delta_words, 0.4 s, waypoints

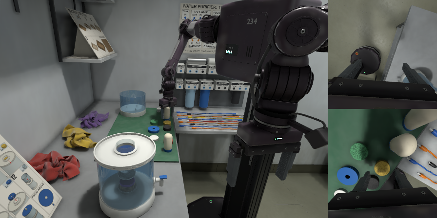R 40 488 1127, 0 100 0, 80 0 60, 65. L 209 273 321, 0 100 1, -98 0 -19, 110. Base. Camera 1322, 1 36 93, 100 -3 0

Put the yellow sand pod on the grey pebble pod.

R right 1 down 40 near 1 L right 0 tipaway 0 B500500500
